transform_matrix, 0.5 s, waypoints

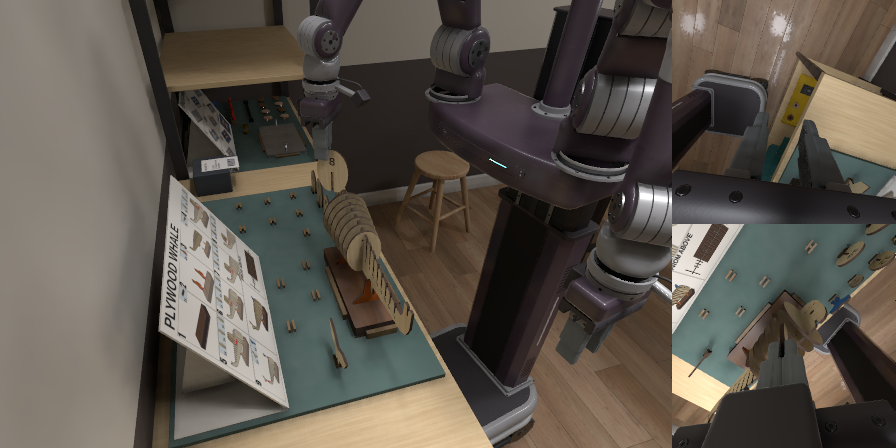R 426 -142 311, 0 0 -100, -74 -68 0, 4. L 287 399 229, 1 -1 -100, 100 0 1, 32. Base. Camera 743 583 708, -35 -73 -59, -90 44 -1
right matrix: 0.675 -0.738 0.004 0.426 -0.738 -0.675 -0.005 -0.142 0.006 0.000 -1.000 0.311; gripper: 0.004
left matrix: 0.000 1.000 0.006 0.287 1.000 0.000 -0.007 0.399 -0.007 0.006 -1.000 0.229; gripper: 0.032
base: 0.000 0.000 0.000

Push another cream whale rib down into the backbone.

right matrix: 0.974 -0.228 0.001 0.422 -0.228 -0.974 0.000 -0.001 0.001 0.000 -1.000 0.301; gripper: 0.000
